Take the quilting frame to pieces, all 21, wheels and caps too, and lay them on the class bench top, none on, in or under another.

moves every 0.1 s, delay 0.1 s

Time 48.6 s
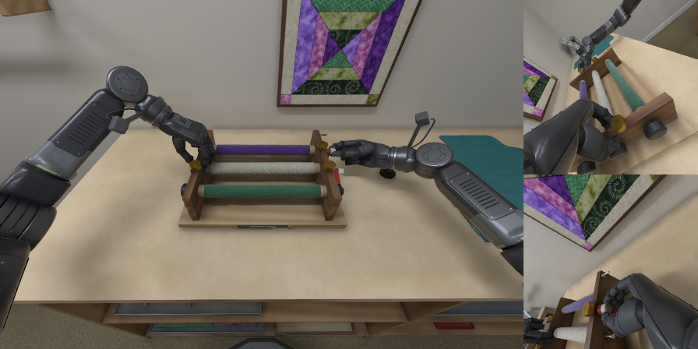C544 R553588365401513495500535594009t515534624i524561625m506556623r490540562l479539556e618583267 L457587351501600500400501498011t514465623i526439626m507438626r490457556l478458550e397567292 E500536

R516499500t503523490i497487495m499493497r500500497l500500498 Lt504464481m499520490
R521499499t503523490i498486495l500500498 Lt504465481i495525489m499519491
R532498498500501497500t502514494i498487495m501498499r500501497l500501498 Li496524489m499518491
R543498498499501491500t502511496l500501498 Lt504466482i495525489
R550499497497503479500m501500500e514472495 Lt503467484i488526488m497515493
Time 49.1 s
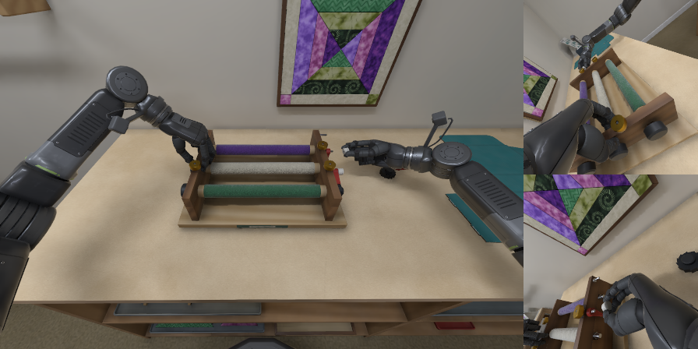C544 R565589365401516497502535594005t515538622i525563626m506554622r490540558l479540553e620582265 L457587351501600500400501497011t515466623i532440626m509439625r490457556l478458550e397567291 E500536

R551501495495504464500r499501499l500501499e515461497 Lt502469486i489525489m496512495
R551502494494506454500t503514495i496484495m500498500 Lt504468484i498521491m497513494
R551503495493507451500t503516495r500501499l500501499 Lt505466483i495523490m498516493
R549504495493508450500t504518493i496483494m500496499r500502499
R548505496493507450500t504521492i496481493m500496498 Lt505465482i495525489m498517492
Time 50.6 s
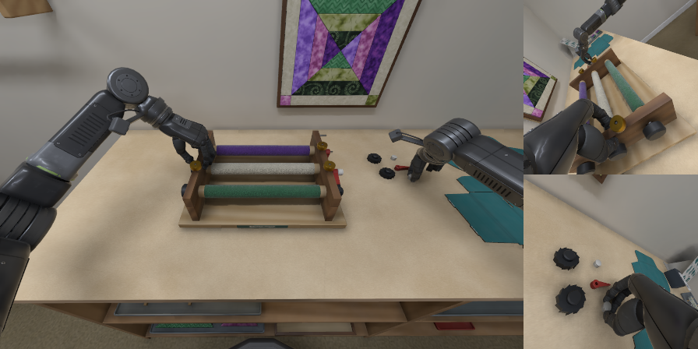C544 R619610362509599493559500581005t513537623i525563626m505551622r490543556l478541551e624563269 L457587351501600500400501498012t513465623i518438626m508438626r490457556l478458550e397567292 E500536

Rt500499500i500503500m500504501 Lt508460476i503524490m498521489
Rt500499500i500504501m500505501 Lt508458475i501526489m499522488
Rt501492500i500509500m500515502r500499504l500500502 Lt507459476i494529486
Rt502490501i500510500m501517503l500499503 Lt506462478i489530485
Rt502491501i500510500r500498507l501498506 Lt507463480i492528487m504523488
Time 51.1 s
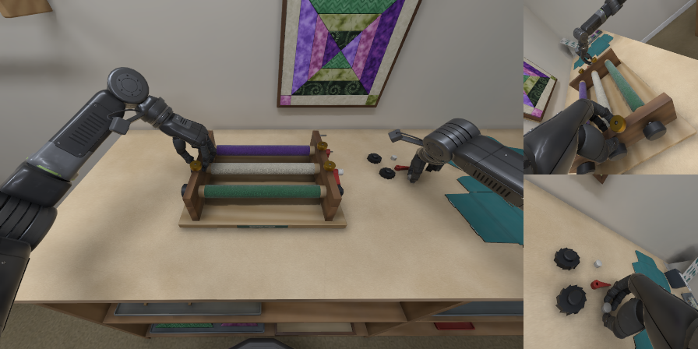C544 R619610362509599493559500581017t513531623i524565625m505561623r490542558l478541552e624563269 L457587351501600500400501498011t513465623i526439626m500438625r490457556l478458550e397567292 E500536

Rt501497501m501504502l500499503 Li494526488m505523487
Ri500506501r500501503 Lt508462479
Rm500498500r500500502l500500502 Lt506463479i496526488m499519490
Rr500500502 Lt505464481i493526488m498516492
Lt505466483i494525489
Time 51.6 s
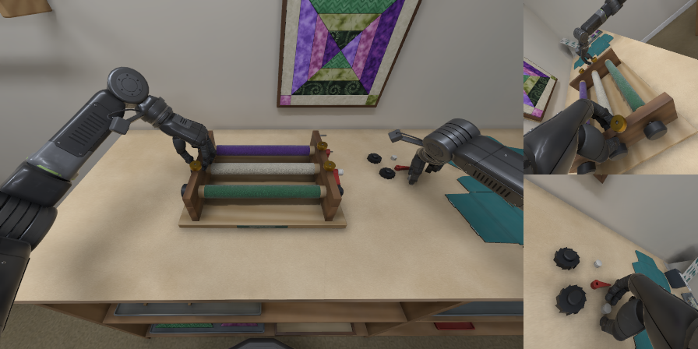C544 R619610361510599493559500581028t515526624i523570625m506568625r490541564l478540557e624563269 L457587351501600500400501498012t514465623i524439626m505438625r490457556l478458550e397567292 E500536

Rr500499501l500500502 Lt506465481i496525489m501519490
R498499499i501504501r500499501 Lt506464481m500519491
R498491499i501503501l501500501 Li495526488m499518491
R496480499500500502500t500499500i501504501m500501500 Lt505466482i493526488m498516493
R485469500503497512500i500499500 Lt505466483i495525489
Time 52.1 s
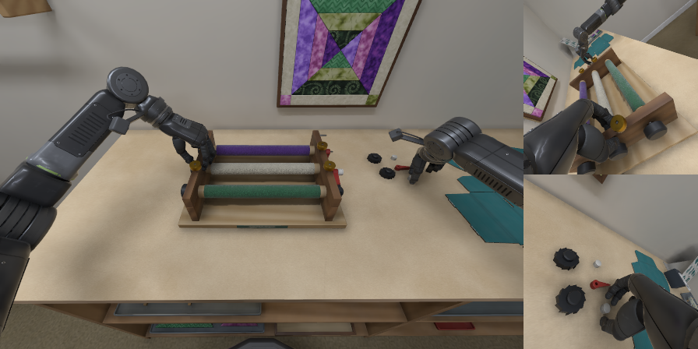C544 R619608361509599492559501581029t515526624i524573626m506568625r490540566l479540559e624562268 L456587351501600500400501498012t515465623i523439626m507438625r490457556l478458550e397567292 E500536

R471466500506494524500i500496500 Lt506464481i497524489m498517492
R457473501509490537500
R447482502511488546500 Lt506463480i497525489
R442488503513487550500e506513486 Lt505465481i488528486
R440488504513488551500e503517488 Lt504467483i489527487m499515493
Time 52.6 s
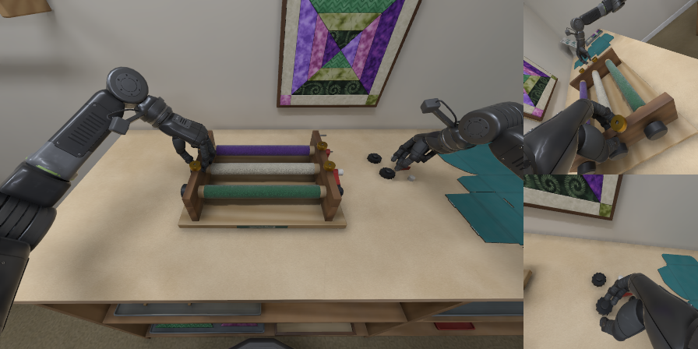C544 R598596363456590503541518589029t515525624i524570626m506569625r490540566l479540559e626562263 L456587351501600500400501498012t515465623i528439626m507438626r490457556l478458550e397567292 E500536

R439489505513488552500e496528496 Lt506468485i493525489
R438491505513488552500e488541503 Lt507465482m498517492
R438495505512490545500 Lt507463480
R438498504509492536500
R449500502505495522500 Lt507462478i496526488m499519490
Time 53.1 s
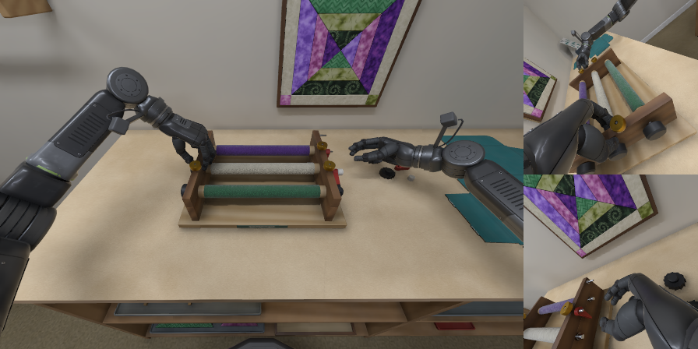C544 R565590365404528501506517598029t515525624i524569626m506569625r490540566l479540559e623577263 L456587351501600500400501498012t514465623i523439626m506438626r490457556l478458550e397567292 E500536

R464502500502498510500 Lt508461478i496527488m499520490
R482500498
Lt507462478i495528487m497517492
Lt507463479i495527488
hold
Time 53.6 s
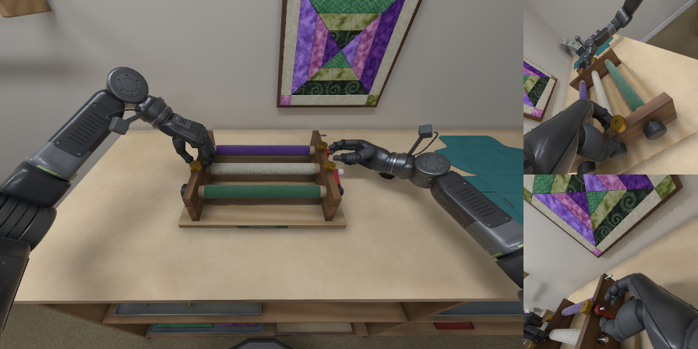C544 R553590365401514498500514599029t515525624i524569626m506569625r490540566l479540559e618586265 L456587351501600500400501498012t514465623i523439626m508438626r490457556l478458550e397567292 E500536

Lt507462479i497526489
R496500500
R492500499
R489500499t500505500i500493500m500495500
R488500499 Lt507464480i497525489
R490500499t500510500i500493499m500490500
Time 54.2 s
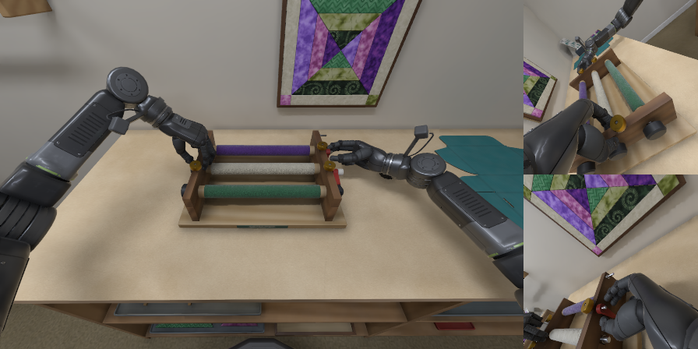C544 R550590365401514498500514599021t515528624i524564626m506565625r490540566l479540559e617587266 L456587351501600500400501498012t515465623i524439626m508438626r490457556l478458550e397567292 E500536

Rt500504500i499493499m500495500
R498498498t500504500m500495500 Lt506465482i492527488m497516493
Ri500499500m500499500 Lt505467483i491526488m497514494
Rt501506498i500498499m500497499r500500499l500500499 Lt505468484i492525489
Rt501507497m500497498r500500497l500500497 Li494524489m499515493
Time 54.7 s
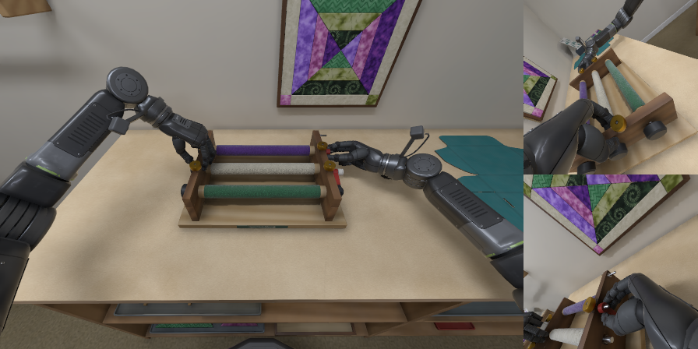C544 R549591365401514498501514599010t515534624i524560625m506559625r490540566l479540559e617587266 L456587351501600500400501498012t515465623i526439626m507438626r490457556l478458550e397567292 E500536

R500498499t501508498i499495498m500496498 Lt506467484i494525489m499516493
R502498499t501508498i499494498m500495498r500500497
R506498499r500500497l501501498 Lt505469485m498513494
R509498499t501509498l501501498 Lt507468484i498522491
R514498499t501509497i499494498r500500497l500501498e503497498 Lt507464481i500523491m497516493
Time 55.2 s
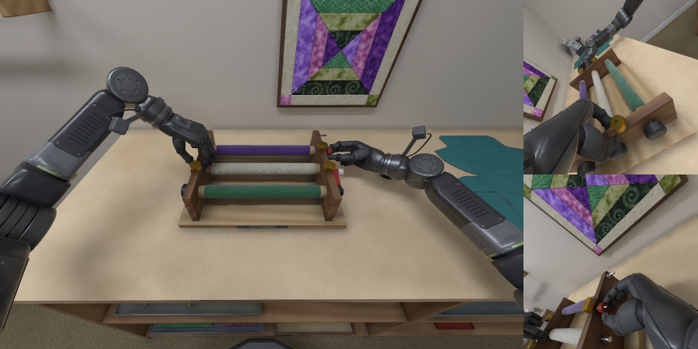C544 R551591365401514498500514599008t515535624i524560625m506557625r490540561l479540555e617587266 L456587351501600500400501498012t515465623i520438626m508438626r490457556l478458550e397567292 E500536

R521498499r500500497l500500498e504497497 Lt508461477i500525489m497519491
R531499497500500497500l500500498e507493495 Lt508460476i499527488m497520490
R543499493500500491500t501510497r500501498l500501498e512486491
R551498486500501480500i499493498l500501498e521472485 Lt508459475m498521489
R552499477499501465500r500501498
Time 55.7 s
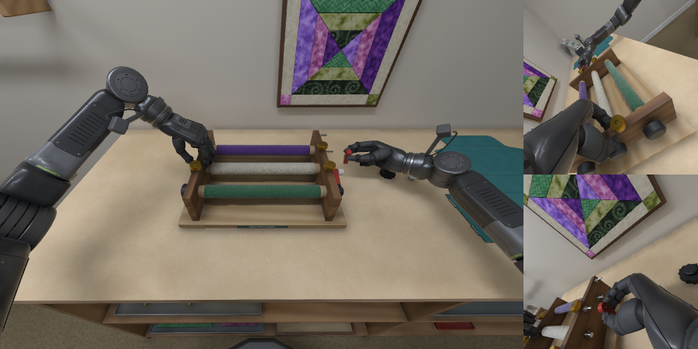C544 R566591364402522499502514599008t515535624i524560625m506557625r490540558l478541552e620584263 L456587351501600500400501498012t515464623i520438626m507438626r490457556l478458550e397567292 E500536

R553500469498501454500t502512496m499495498r499501499
R552501467498502451500i498493498m499494498 Lt507460477m496518492
R552503466498502449500r499502499 Lt507462478i499525489m496517492
R550504467498501449500 Lt506463480i499524490
R548507468498501450500 Lt506465481
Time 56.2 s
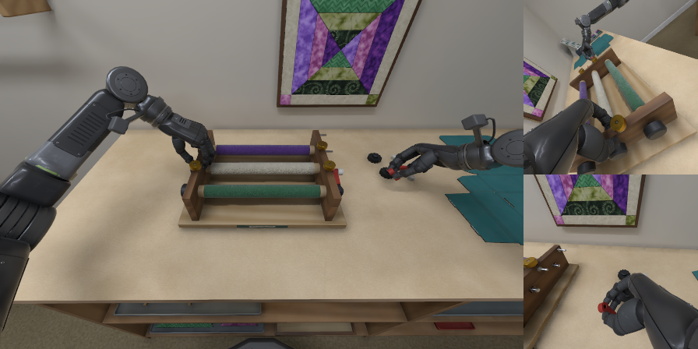C544 R598595347456590499517509598007t515535624i523559625m506556625r490542556l478542551e633561247 L456587351501600500400501498012t515465623i521438626m509438626r490457556l478458550e397567292 E500536

R544512470498501452500 Li499523490m497517492
R535521475498501461500
R522531484498501475500
R509532492499500488500 Lt507463480i501524490m497518491
R502523497 Lt507462479m497519491
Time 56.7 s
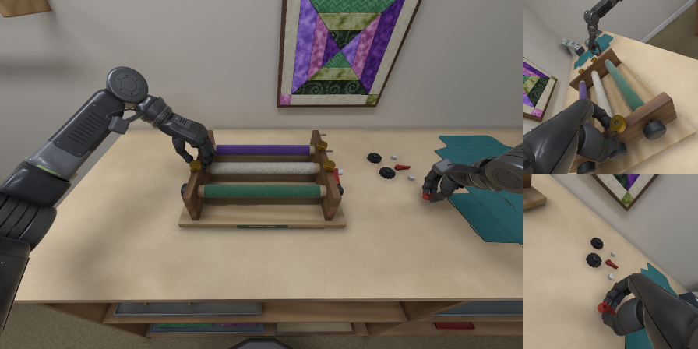C544 R616608337511599497522501598007t515535624i523560625m506556625r490543556l478542551e635558240 L456587352501600500400501498012t515465623i523438626m508438626r490457556l478458550e397567292 E500536

R499510499t501506498i500496499m500498499 Li497526489
Rt499500500i500499500m500499500 Lt505465481i487527487m498517492
Rt500499500i500502500m500501500 Lt505468484i489526488m498515493
Rt500499500i500502500m500502500 Lt506470485i494523490
Rt501499500i500503500m500503500 Li496522491
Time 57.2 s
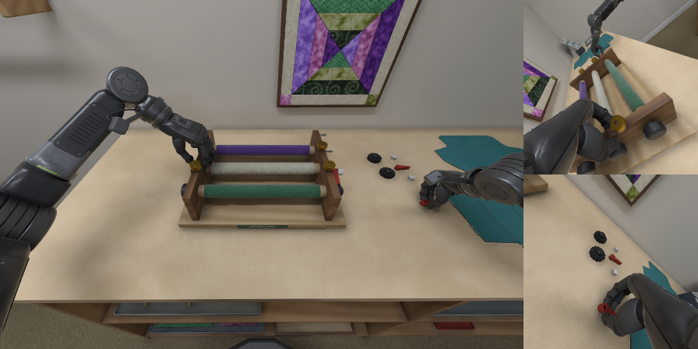C544 R617610337512599498521500598011t514533624i523560625m506558625r490543556l478542551e635559240 L456587352501600500400501498012t514465623i520438626m507438626r490457556l478458550e397567292 E500536

Rt501498500i500505501m500503500 Lt507465482m498517492
Rt501492500i500511501m500510500r500500503l500498502 Lt508460476i501525489m498521489
Rt500492500i501513501r500499504l501497503 Lt507458475i497528487m498522488
Rt500492500i501514501r501497505l501498505 Lt507459475m501524487
R499501499t500497500i501512501r500498505 Lm502525486
